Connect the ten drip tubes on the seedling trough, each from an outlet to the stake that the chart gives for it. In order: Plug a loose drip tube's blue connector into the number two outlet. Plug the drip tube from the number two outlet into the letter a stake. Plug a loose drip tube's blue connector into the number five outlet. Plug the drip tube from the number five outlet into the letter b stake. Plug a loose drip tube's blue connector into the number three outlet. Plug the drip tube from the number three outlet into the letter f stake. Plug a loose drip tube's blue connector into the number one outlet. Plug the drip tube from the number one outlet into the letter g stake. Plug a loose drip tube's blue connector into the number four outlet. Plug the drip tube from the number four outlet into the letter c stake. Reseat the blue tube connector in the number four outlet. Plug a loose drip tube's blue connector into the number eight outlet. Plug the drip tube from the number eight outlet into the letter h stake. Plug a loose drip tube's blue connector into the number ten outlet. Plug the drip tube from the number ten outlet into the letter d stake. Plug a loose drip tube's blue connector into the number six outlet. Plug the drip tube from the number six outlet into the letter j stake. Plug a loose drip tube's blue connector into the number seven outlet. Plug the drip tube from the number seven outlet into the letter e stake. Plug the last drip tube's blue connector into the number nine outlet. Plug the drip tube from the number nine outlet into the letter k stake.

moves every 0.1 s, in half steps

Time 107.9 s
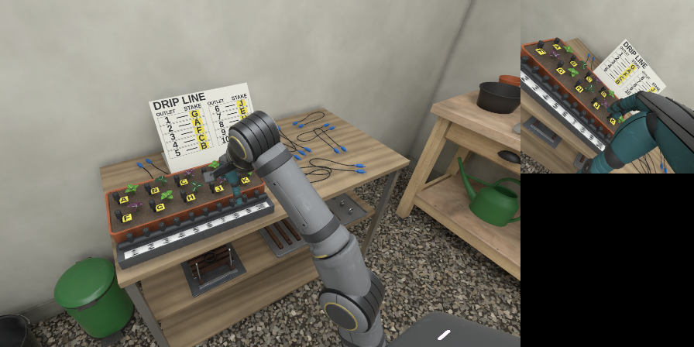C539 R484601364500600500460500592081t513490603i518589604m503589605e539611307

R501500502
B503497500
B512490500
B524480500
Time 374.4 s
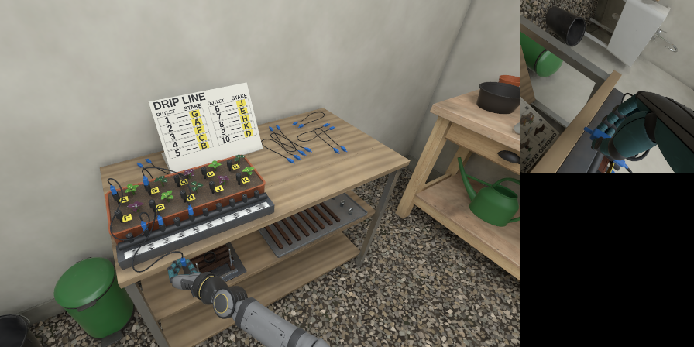C539 R446670361474528592404500473008t512528605i517548605m504549605e542646275

hold
hold
R501496502
hold
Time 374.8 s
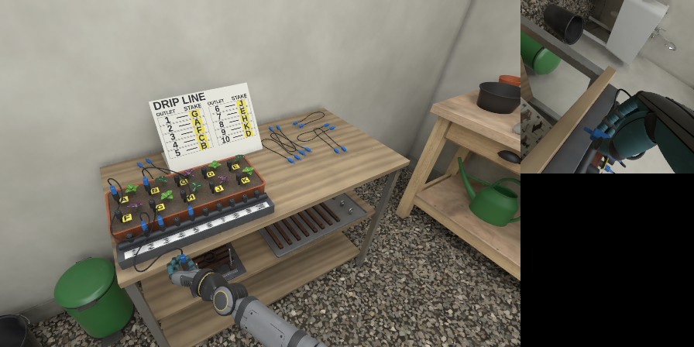C539 R446667361474528592404500473008t512528605i517548605m504549605e541646273

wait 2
R500496500
R500488500e499486498
R500476500e499474498
R501462502e500460500
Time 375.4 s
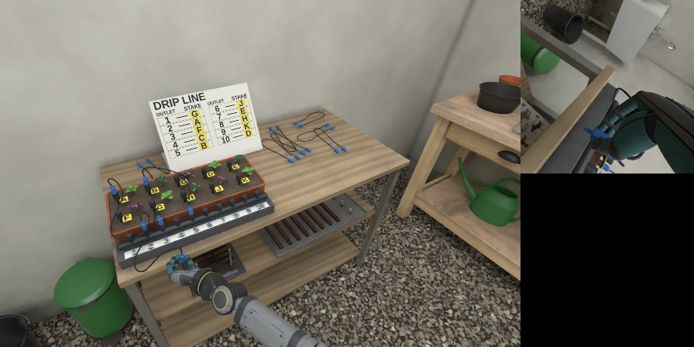C539 R446666361474528592404500473008t512528605i517548605m504549605e541644273

R501450502e500450500
R501438502e498444499
R500430500e496440495
R500430500e496438495
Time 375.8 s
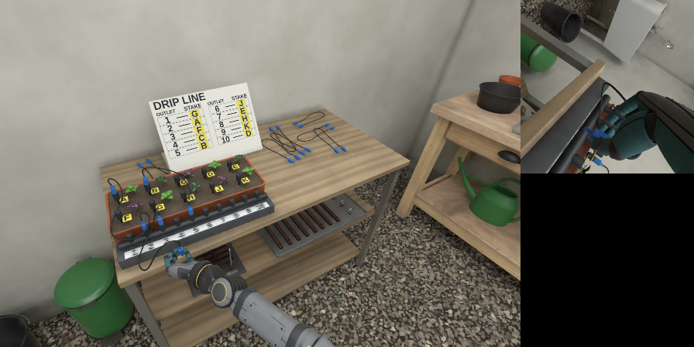C539 R446657361474528592404500473008t512528605i517548605m504549605e541637273

R500434500e497438497
R501438502e499438498
R501440502e500440500
R502438501e500440500
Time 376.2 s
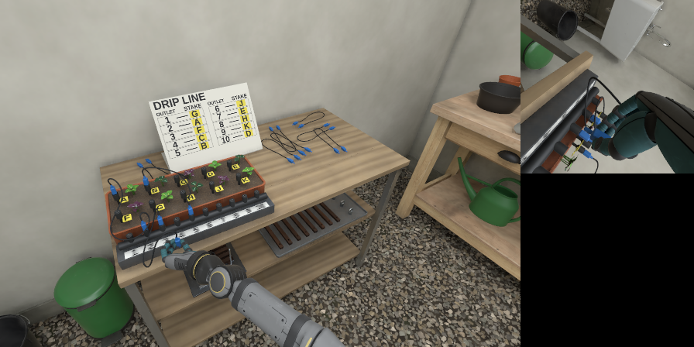C539 R446647361474528592404500473008t512528605i517548605m504549605e540627272

R501440502e502440499
R501438502e500440500
R500442500e500440500
R500440500e500440500
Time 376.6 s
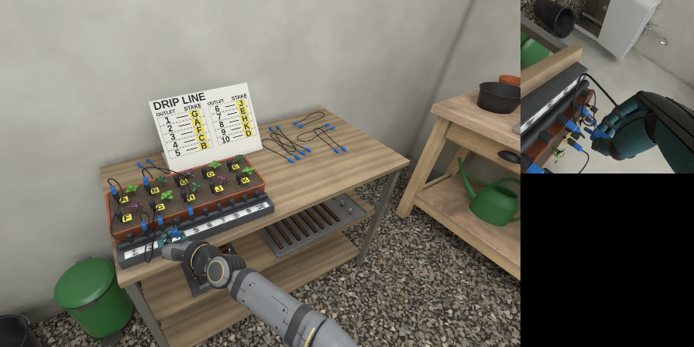C539 R446638361474528592404500473008t512528605i517548605m504549605e540618272

R500442500e502440499
R501438502e500440500
R501440502e500440500
R501438502e500440500
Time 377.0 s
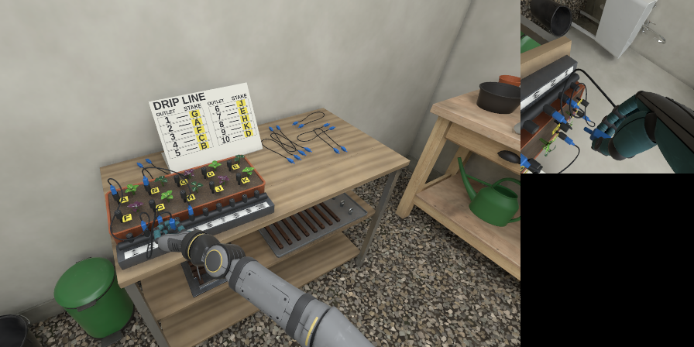C539 R446629361474528592404500473008t512528605i517548605m504549605e540609272

R502440501e500440500
R502440499e502440499
R500440500t502517494e502440499
R500442500e501440502
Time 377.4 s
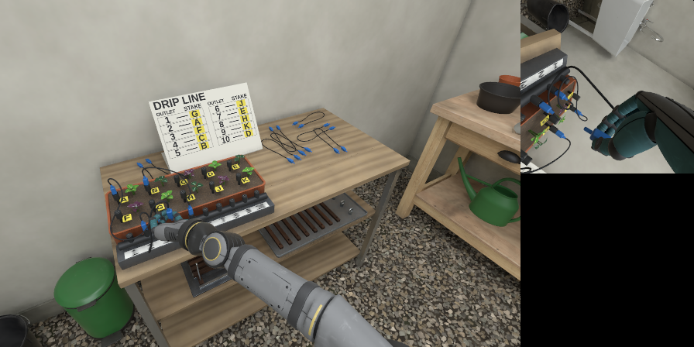C539 R446620361474528592404500473008t512528605i517548605m504549605e540600272

R501440502e500440500
R501440502e500440500
R501440502e500440500
R501440502e501440502
